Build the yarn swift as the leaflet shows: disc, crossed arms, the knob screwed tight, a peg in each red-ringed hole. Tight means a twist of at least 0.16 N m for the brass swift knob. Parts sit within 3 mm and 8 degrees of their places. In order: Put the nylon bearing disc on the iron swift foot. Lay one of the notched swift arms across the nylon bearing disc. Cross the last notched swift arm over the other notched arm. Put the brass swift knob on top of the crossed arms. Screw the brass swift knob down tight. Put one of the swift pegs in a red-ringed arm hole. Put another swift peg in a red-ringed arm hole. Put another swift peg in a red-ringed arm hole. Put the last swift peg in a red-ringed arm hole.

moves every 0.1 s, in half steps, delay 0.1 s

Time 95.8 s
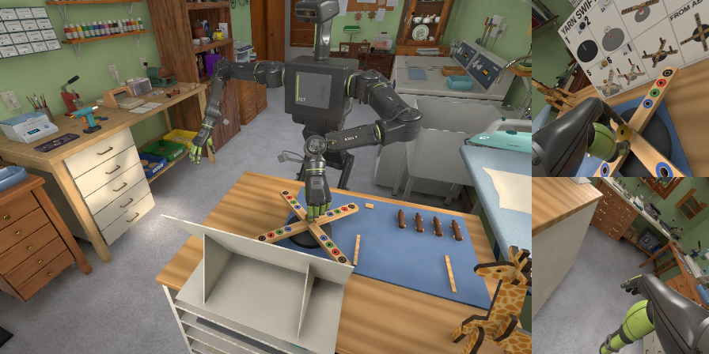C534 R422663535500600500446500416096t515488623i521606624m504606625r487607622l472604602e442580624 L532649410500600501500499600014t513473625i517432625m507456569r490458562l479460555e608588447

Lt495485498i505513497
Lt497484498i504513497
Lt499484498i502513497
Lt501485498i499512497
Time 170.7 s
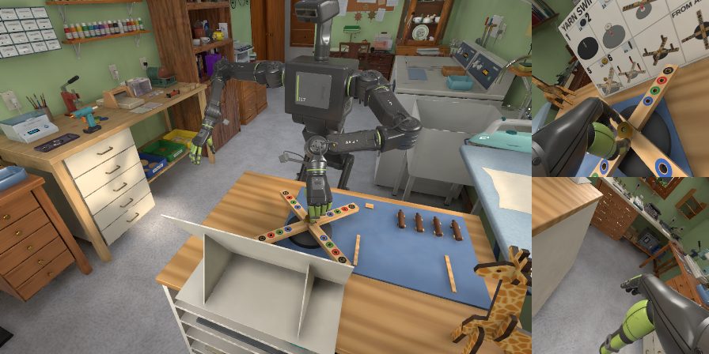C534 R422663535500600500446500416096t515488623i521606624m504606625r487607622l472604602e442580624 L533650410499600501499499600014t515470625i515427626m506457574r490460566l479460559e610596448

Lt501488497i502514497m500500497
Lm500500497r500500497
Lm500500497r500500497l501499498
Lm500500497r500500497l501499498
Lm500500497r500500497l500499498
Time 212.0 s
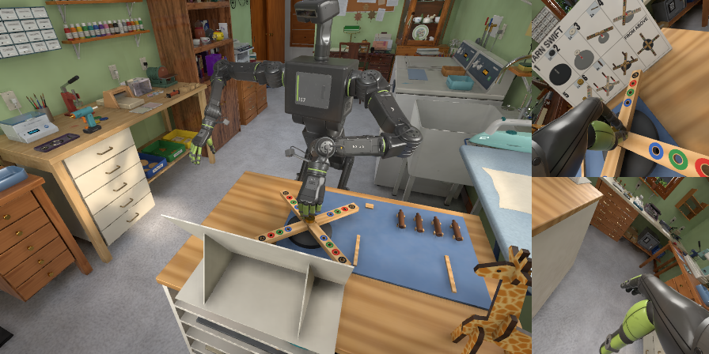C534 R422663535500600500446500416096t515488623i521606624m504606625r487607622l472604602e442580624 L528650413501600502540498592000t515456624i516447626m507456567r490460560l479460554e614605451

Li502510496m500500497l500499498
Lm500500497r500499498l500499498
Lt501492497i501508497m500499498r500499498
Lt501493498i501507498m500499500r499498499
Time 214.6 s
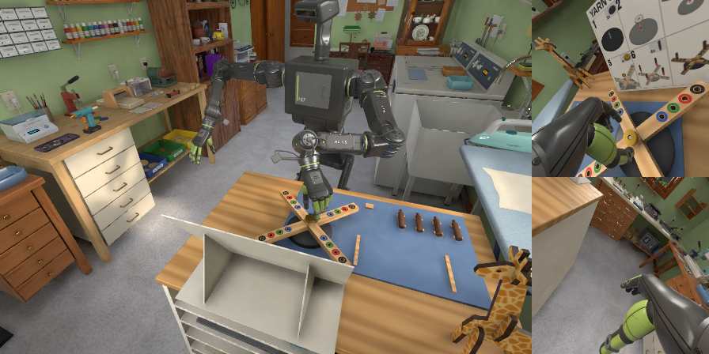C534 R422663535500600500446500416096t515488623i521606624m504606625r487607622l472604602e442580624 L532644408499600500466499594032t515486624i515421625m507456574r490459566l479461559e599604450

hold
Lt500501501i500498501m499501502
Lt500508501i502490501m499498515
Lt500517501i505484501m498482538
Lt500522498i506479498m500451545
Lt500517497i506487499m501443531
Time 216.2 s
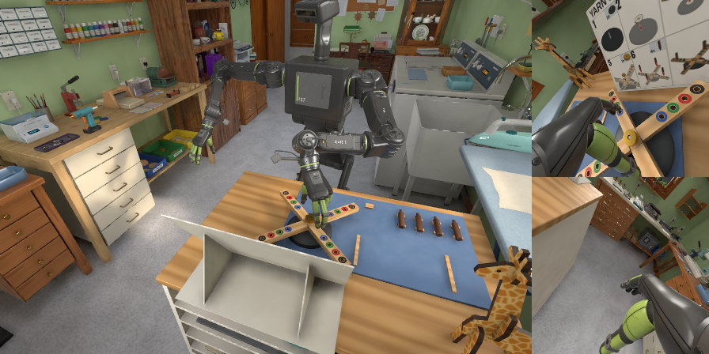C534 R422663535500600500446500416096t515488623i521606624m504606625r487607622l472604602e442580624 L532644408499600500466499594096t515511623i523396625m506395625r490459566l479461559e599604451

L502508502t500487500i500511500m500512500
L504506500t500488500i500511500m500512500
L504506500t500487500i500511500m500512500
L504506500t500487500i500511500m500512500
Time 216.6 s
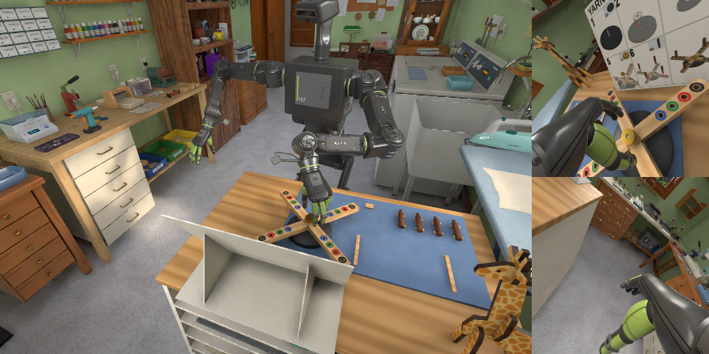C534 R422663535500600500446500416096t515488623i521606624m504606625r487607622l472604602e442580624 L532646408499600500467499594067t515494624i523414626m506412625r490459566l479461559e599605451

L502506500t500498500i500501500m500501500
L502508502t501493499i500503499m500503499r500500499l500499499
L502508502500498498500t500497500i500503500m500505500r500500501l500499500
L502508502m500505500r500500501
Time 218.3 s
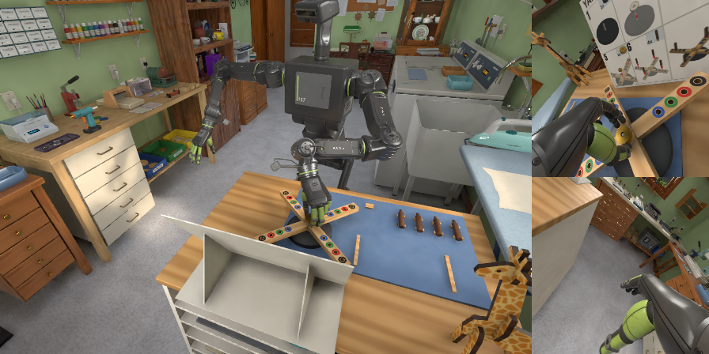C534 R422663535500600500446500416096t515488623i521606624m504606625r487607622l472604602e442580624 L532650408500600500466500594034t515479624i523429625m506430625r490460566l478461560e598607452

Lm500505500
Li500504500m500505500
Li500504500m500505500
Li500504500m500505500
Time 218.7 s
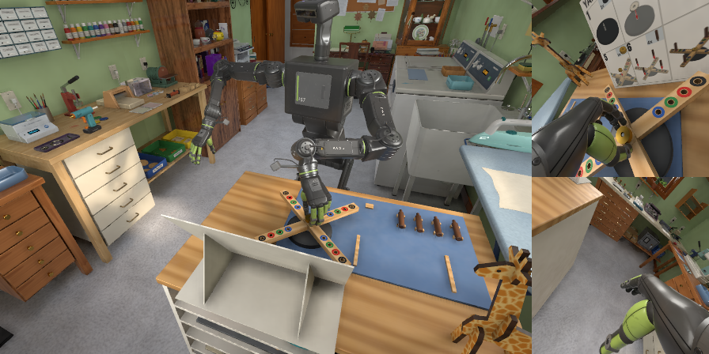C534 R422663535500600500446500416096t515488623i521606624m504606625r487607622l472604602e442580624 L532650408500600500466500594030t515480624i523434625m506436625r490460566l478461560e598607452

Li500504500m501500500
Li500504500m500499499
Li500504500
Lt501493499i500502499m499504499
Lt501484497i499505498m500508498r500500497l501500497
Lt502478495i498509497m500511496
Lt501480495r500500497
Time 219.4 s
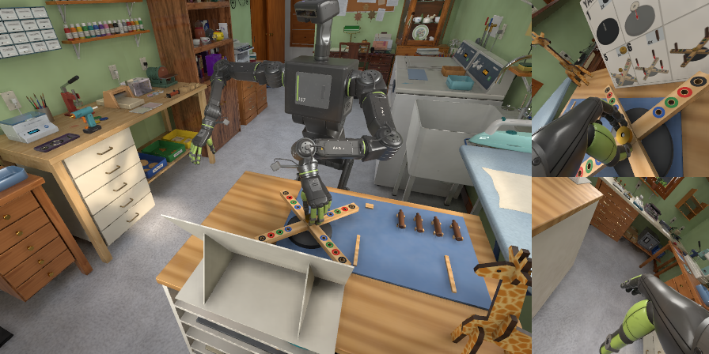C534 R422663535500600500447500416096t515488623i521606624m504606625r487607622l472604602e442580624 L532650408500600500466500594026t515478624i524438625m506438625r490460566l479461559e598607452

Li499510497m499511496r500500497l501499497
Lr500500497
Lr500500497l500500498
Lr500500497l500500498
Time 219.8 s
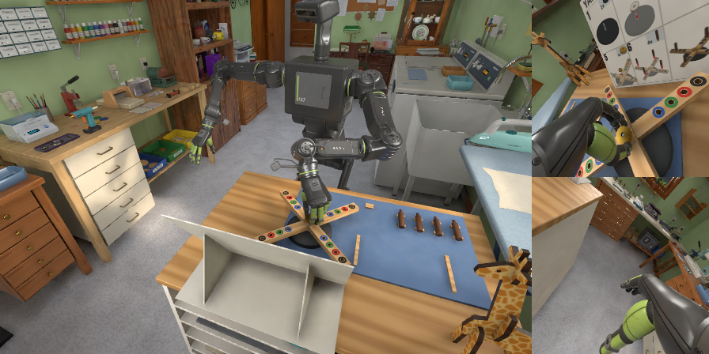C534 R422663535500600500446500416096t515488623i521606624m504606625r487607622l472604602e442580624 L532650408500600500466500594024t515478624i524438625m506438625r490460561l479460555e598607452

Lt501476494i498511496m500512495l500500498
L502498502500506500500t501473492i498513495m500514494r500499497l500499498
L502498502500512500500t502472491
L502498502500520502500l500499499
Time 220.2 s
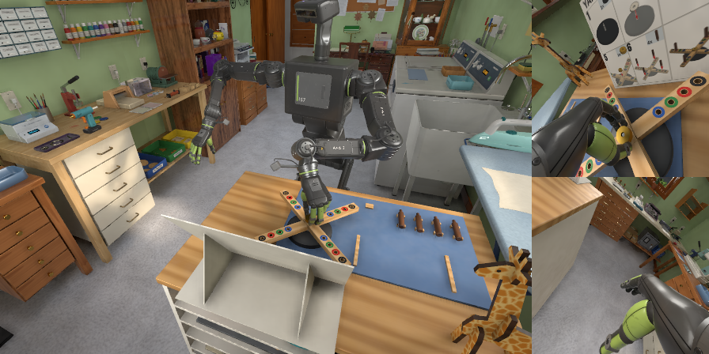C534 R422663535500600500446500416096t515488623i521606624m504606625r487607622l472604602e442580624 L532650408500600500466500594024t515477624i524438625m506438625r490460559l479460553e599607452

L502498500500528502500t501472491r499499499l500499499
L500498500500530500500
L498498500500528500500
L498498500500522502500t499472491i497514495r500498499
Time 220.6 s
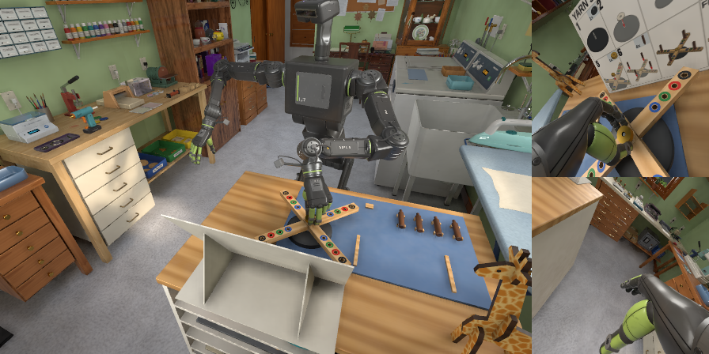C534 R422663535500600499447500415096t515488623i521606624m504606625r487607622l472604602e442580624 L533650408501600500484500599024t517477624i524438625m507440625r490458556l478458551e604607451

L498498502500516502500
L502498500500496500500
hold
hold
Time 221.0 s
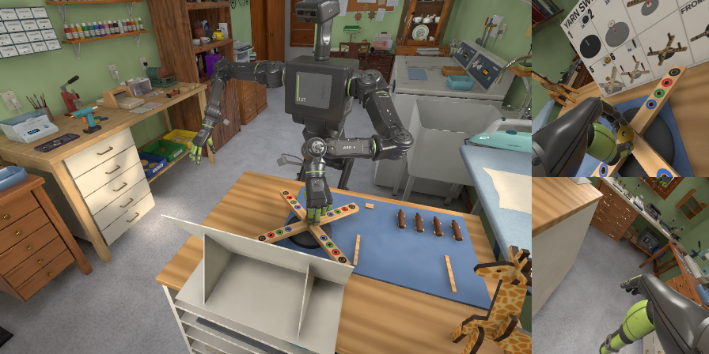C534 R422663535500600500447500415096t515488623i521606624m504606625r487607622l472604602e442580624 L533650408500600500494500600023t518477624i523438625m507441625r490457556l478458551e606607451

Lt497472491
hold
L500498500500502500500
L500498502500506500500
L500498502500508500500
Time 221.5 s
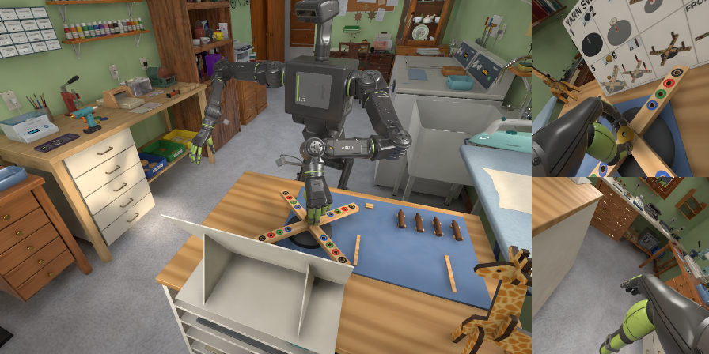C534 R422663535500600500447500416096t515488623i521606624m504606625r487607622l472604602e442580624 L533650408501600500491500600023t517477624i523438625m507441625r490457556l478458551e605607451

L500498500500510500500
L500498502500510502500
L500498502500508502500
L502498500500500500500
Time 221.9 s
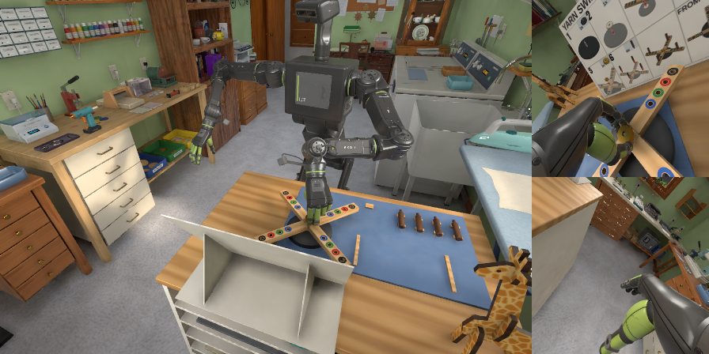C534 R422663535500600500447500416096t515488623i521606624m504606625r487607622l472604602e442580624 L533650408501600500497500600023t517477624i523437625m507441625r490457556l478458551e607607451

Lt496472491m499510495
hold
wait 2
L502498502500502500500
L502498502500506500500
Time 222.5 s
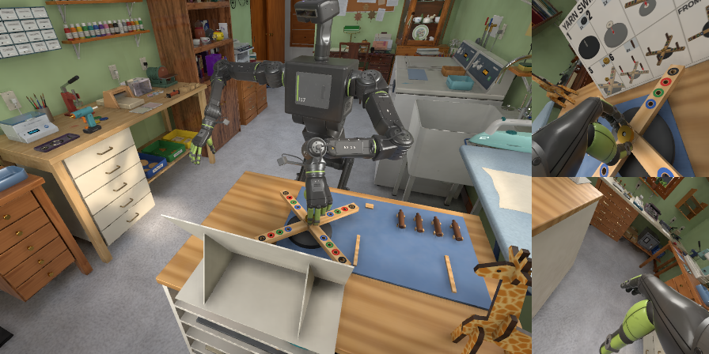C534 R422663535500600500446500416096t515488623i521606624m504606625r487607622l472604602e442580624 L533650408501600500496500600023t516477624i523437625m506441625r490457556l478458551e607607451

L502498500500508500500
L502498502500506500500
L502498502500506500500t495472491i499514495
L502498500500508500500
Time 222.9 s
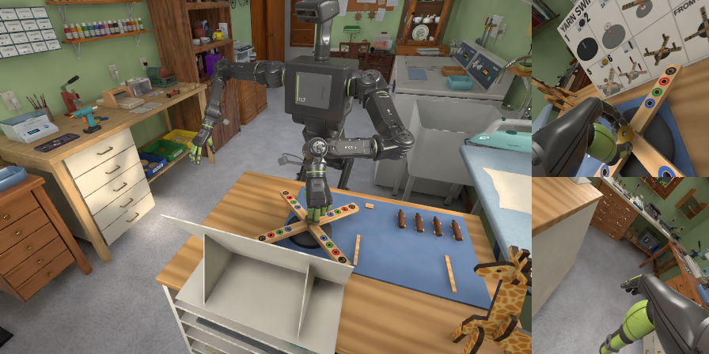C534 R422663535500600500446500416096t515488623i521606624m504606625r487607622l472604602e442580624 L533650408501600500499500600023t516477624i523437625m506441625r490457556l478458551e608607451

hold
L502498502500506500500
hold
hold
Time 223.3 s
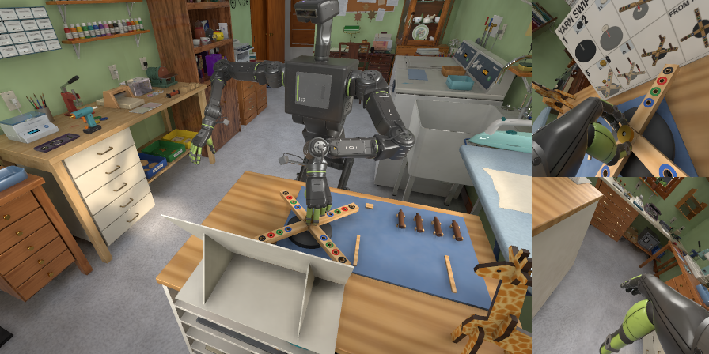C534 R422663535500600500446500416096t515488623i521606624m504606625r487607622l472604602e442580624 L533650408501600500502500600023t515477624i525437625m506441625r490457556l478458551e608607451

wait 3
Lt497486497i498507498m500506498
Lt500501500i500501500m500501500
Lt500502500i500498500m500498500
Lt499504500i500496500m500496500
Lt499507500i500489500m500487500r500501502l500501501
Lt499505500i499490500m500484500r500504503l501503503
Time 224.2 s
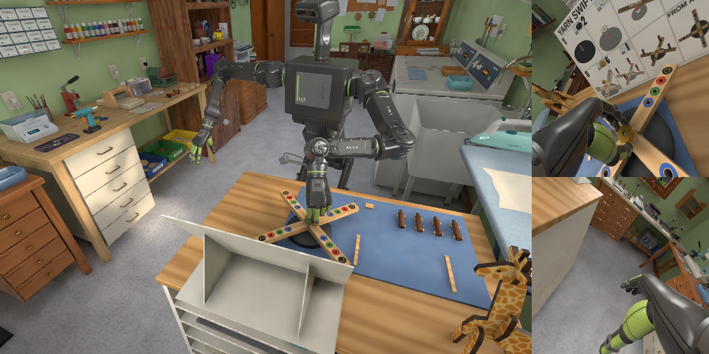C534 R422663535500600500446500416096t515488623i521606624m504606625r487607622l472604602e442580624 L533650408501600500504500600028t516480624i525435625m506438625r490457556l478458551e609607451

Lt500499500i499494500m500490500r500501505l501502505
Li499499500m500497500r500501503l500501503
Lt500497500m500501500r500499505l500500502
L504498500l500500502
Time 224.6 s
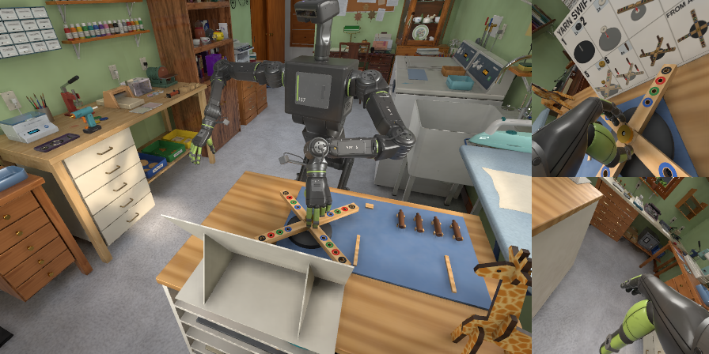C534 R422663535500600500446500416096t515488623i521606624m504606625r487607622l472604602e442580624 L533650409501600500504500600042t515482624i524425626m506425625r490459561l479461555e609607451

hold
Lr500500502l501500502
hold
L502490500t500497500i500502500m500501500r500501502l500500502
L502478500t500490498i499505499m500504499r500501499l500499500
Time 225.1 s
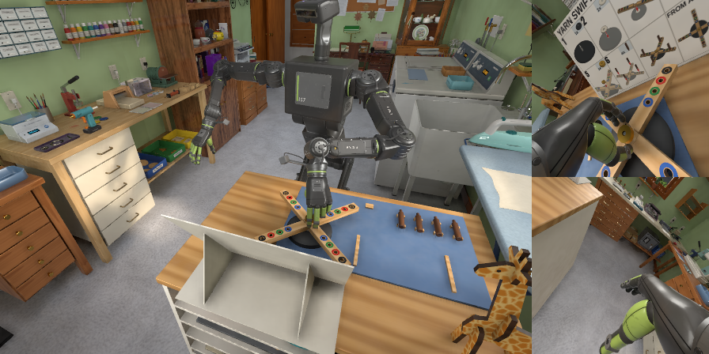C534 R422663535500600500446500416096t515488623i521606624m504606625r487607622l472604602e442580624 L533650408501600500504500600041t515481624i524426626m506425625r490459565l479461558e609607451

L504464502t500496500i500502500m500502500r500501500l500500501
L508454502500498500500t501491498i500505499m500504499r500500498l500500499
L520454503502492500500t500494499m500504499r500500497l500500497
L536464505502482498500t500504501i500499501m500500501r500500501l500500501
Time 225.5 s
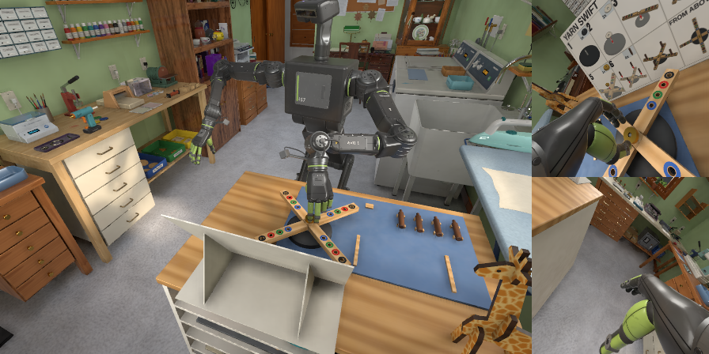C534 R422663535500600500447500416096t515488623i521606624m504606625r487607622l472604602e442580624 L533644409502600500504500600030t515474624i524430625m506429625r490460565l478461559e609604451

L554480506504474494500i500497501
L564492508504470492500l500500502
L568498508506468494500l501500501e524494501
L568500508506468494500e526492501
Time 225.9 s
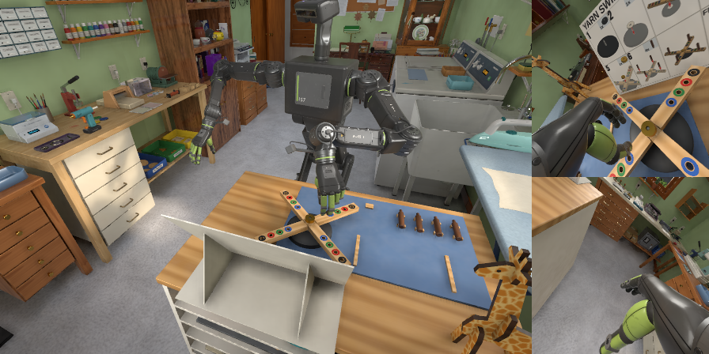C534 R422663535500600500447500416096t515488623i521606624m504606625r487607622l472604602e442580624 L543639410505600503487498599033t515477624i524429626m506429625r490460566l478461559e613603450

L568500510506468492500
L568502510506466492500
L568500510506466492500e526492503
L568500508504468492500e530478501
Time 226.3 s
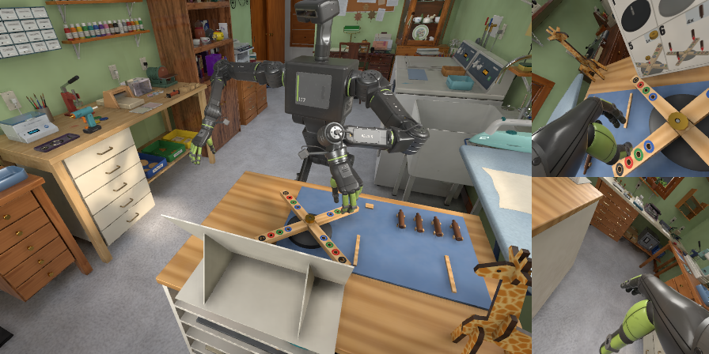C534 R422663535500600500447500416096t515488623i521606624m504606625r487607622l472604602e442580624 L558640412508599508463495593034t515478625i524429626m506429626r490460566l479461560e618602451

L570498508504468492500e530468499
L570498510506468494500e532460499
L568498512506468494500e532452499
L568498510506466494500e530454501
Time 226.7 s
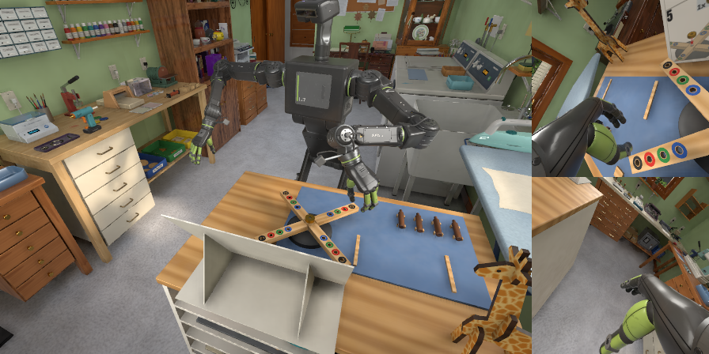C534 R422663535500600500446500416096t515488623i521606624m504606625r487607622l472604602e442580624 L572640414511598514441495581034t515478625i524429626m506429626r490460566l479461560e626596451

L568498510506466492500e528456503
L570500508506468492500e526462505
L570500508506468494500e526468507
L570500508504468494500e528468509
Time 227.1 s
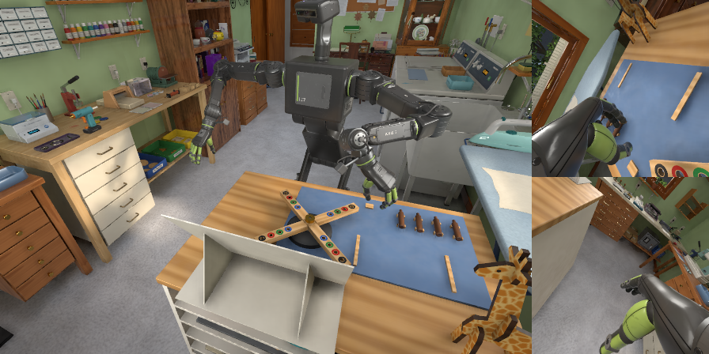C534 R422663535500600500446500416096t515488623i521606624m504606625r487607622l472604602e442580624 L587640416512597520423496564034t515478625i524429626m506429626r490460566l479461560e632586452

L568500510504468492500e524474509
L568500510506468492500e524476509
L562514506506472494500e520482509
L552534500504482496500e512498506
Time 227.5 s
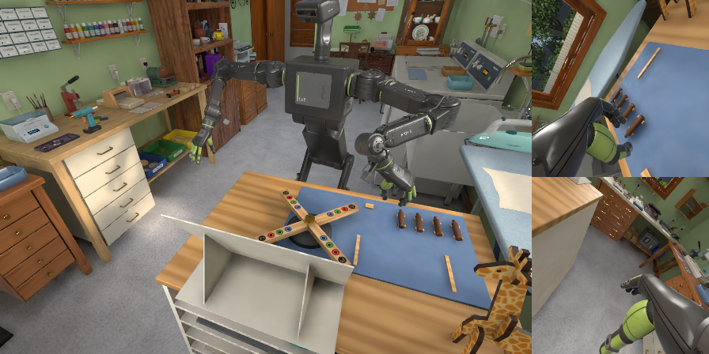C534 R422663535500600500446500416096t515488623i521606624m504606625r487607622l472604602e442580624 L600640418511596525411498546034t515478625i524429626m506429626r490460566l479461560e638580454

L540548497502490498500
L528554497
L518546497
L514534498498500500500
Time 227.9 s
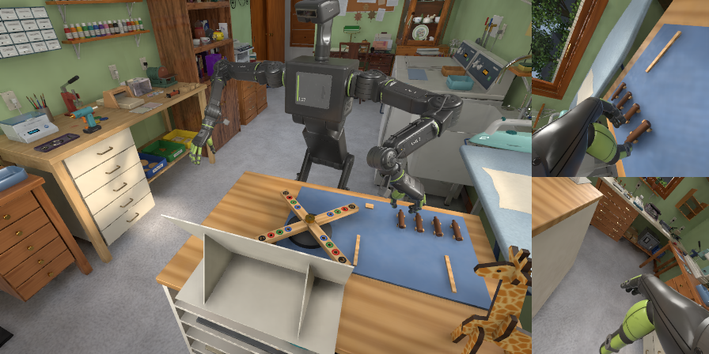C534 R422663535500600500446500416096t515488623i521606624m504606625r487607622l472604602e442580624 L610650417510595529406499535034t515478625i524429626m506429626r490460566l479461560e641582456

L510520500
L504508500
hold
L500498502
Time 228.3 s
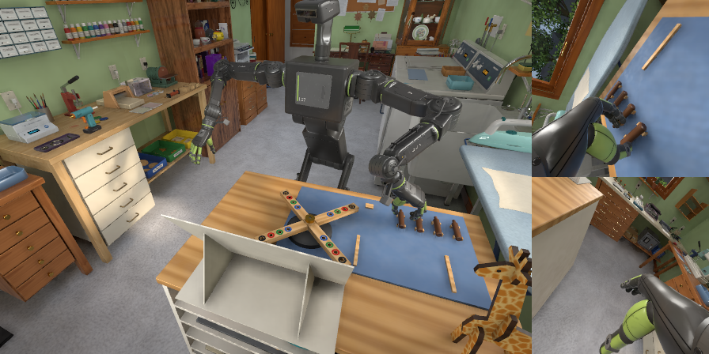C534 R422663535500600500446500416096t515488623i521606624m504606625r487607622l472604602e442580624 L612655417510595529406499535034t515478625i524429626m506429626r490460566l479461560e641583456

hold
L502500502
L502506500
L502508500
L502510500
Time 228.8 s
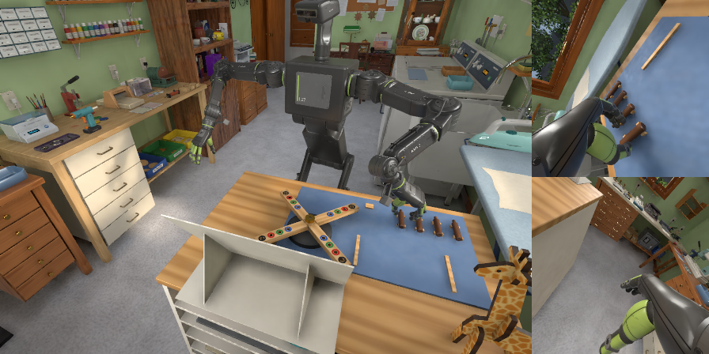C534 R422663535500600500446500416096t515488623i521606624m504606625r487607622l472604602e442580624 L612656417510595529406500535034t515478625i524429626m506429626r490460566l479461560e641584456

L502510500
L502510500
L502508500
L502508502
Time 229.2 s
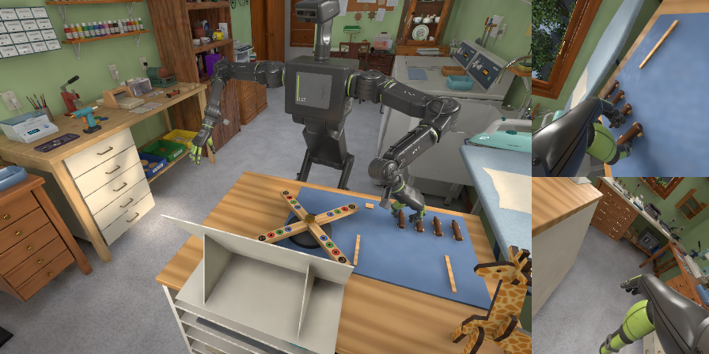C534 R422663535500600500446500416096t515488623i521606624m504606625r487607622l472604602e442580624 L612658416510595529406500535034t515478625i524429626m506429626r490460566l479461560e640585455

L500510502
L500510500
L500510500
L502510502
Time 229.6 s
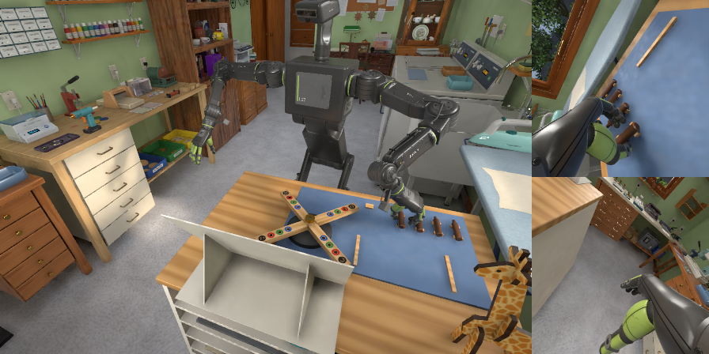C534 R422663535500600500446500416096t515488623i521606624m504606625r487607622l472604602e442580624 L612661416510595529406500535034t515478625i524429626m506429626r490460566l479461560e639586455

L502508502
hold
L502498502
hold
hold
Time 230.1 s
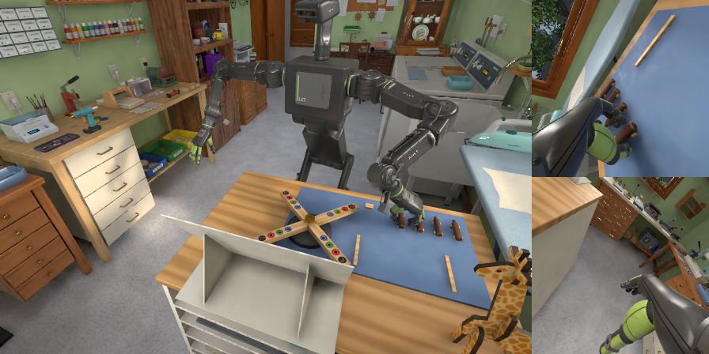C534 R422663535500600500446500416096t515488623i521606624m504606625r487607622l472604602e442580624 L612662416510595528406500535034t515478625i523429625m506429626r490460566l479461560e639586455

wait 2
Li500499500
Lt500494500i500505500m500505500
hold
Lt500494500i500506500m500506500
Lt500495500i500506500m500506500
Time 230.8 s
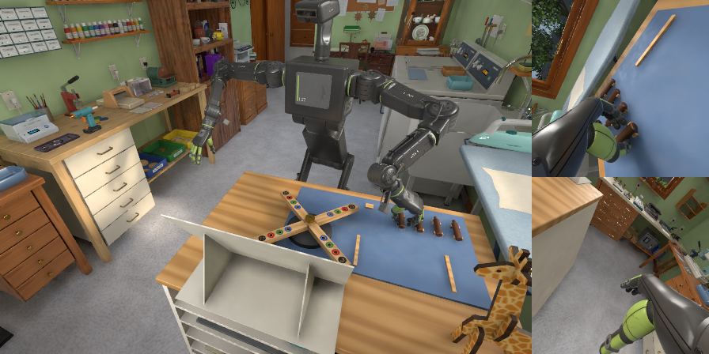C534 R422663535500600500447500416096t515488623i521606624m504606625r487607622l472604602e442580624 L612662416510595529406500535025t515473625i524433626m506433626r490460566l479461560e639586455

Lt500495500i500506500m500506500
Lt500501500i500507500m500506500
Li500507500m500506500
Li500507499m500506499
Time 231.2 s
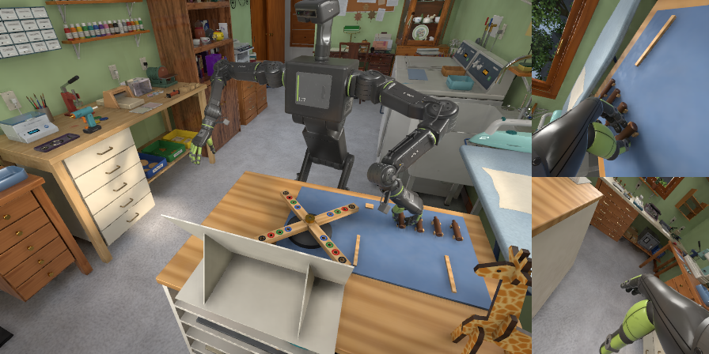C534 R422663535500600500446500416096t515488623i521606624m504606625r487607622l472604602e442580624 L612662416510595529406500535016t515471625i524439626m506441626r490460566l479461560e639586455

Li500508499m500506499
Lt500497499i500503499m500501499
Lt500489497i499504498m500503498r500500499l500500499
Lt501481495i498507497m500506497r500500497l500500497
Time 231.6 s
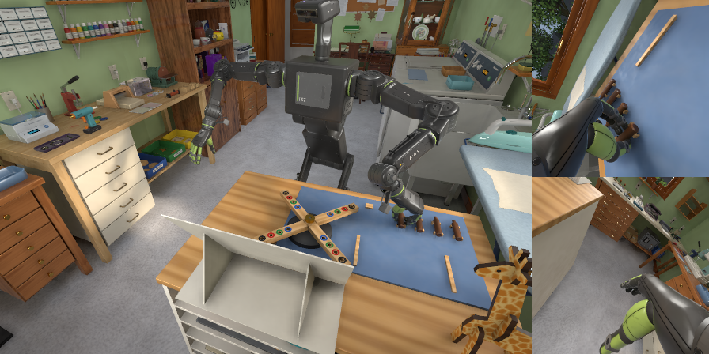C534 R422663535500600500447500416096t515488623i521606624m504606625r487607622l472604602e442580624 L613662416510595529406500534014t515473625i524444626m506444625r490460566l479461560e639586455

Lt502477493i498511496m499509496
Lt502479494i498511496r500500497l501500497
Li497512495m499510495r500500497
Lr500500497l501499498
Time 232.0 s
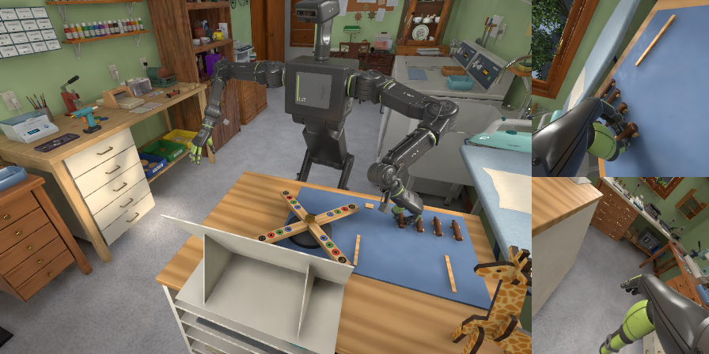C534 R422663535500600500446500416096t515488623i521606624m504606625r487607622l472604602e442580624 L612662416510595529406500535011t515470624i524443626m506444625r490460562l479461556e639586455

Lr500500497l500500498
hold
Lm500509496r500499497l500500498
L500494502
L500484502
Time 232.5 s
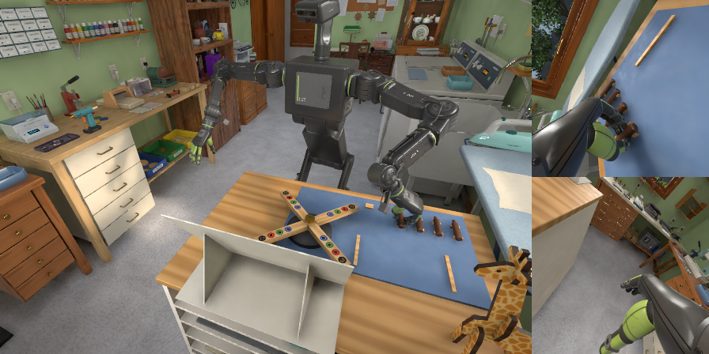C534 R422663535500600500446500416096t515488623i521606624m504606625r487607622l472604602e442580624 L612662416510595529406500535011t515470624i523443626m506445625r491460558l479460553e639586455

L500470502i498512496r499499499l500499499
L498456502
L486450498494502504500
L470454495488504508500t503479493r500499499l500499499
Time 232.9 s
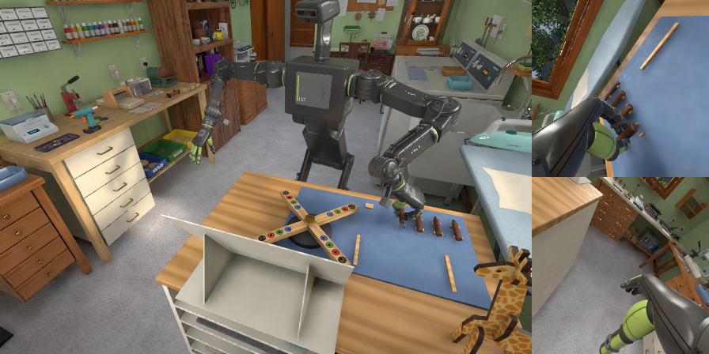C534 R422663535500600500446500416096t515488623i521606624m504606625r487607622l472604602e442580624 L611655416510595528406499535011t515470624i524444626m507445625r490459557l479459552e640584456

L454460494484506513500
L440466492481508517500
L434468492479510519500
L434470492479510519500
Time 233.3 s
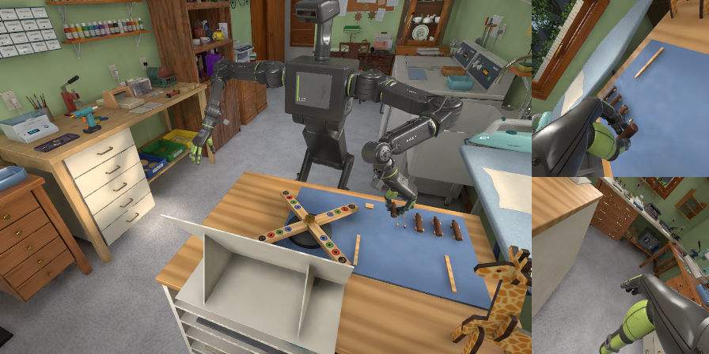C534 R422663535500600500446500416096t515488623i521606624m504606625r487607622l472604602e442580624 L600647414501599515409495540011t515470624i524444626m507445625r490458556l478459551e641582456

L436472492479510519500
L436472490479510521500e492486494
L434470490477510521500e488488494
L434470490477510519500
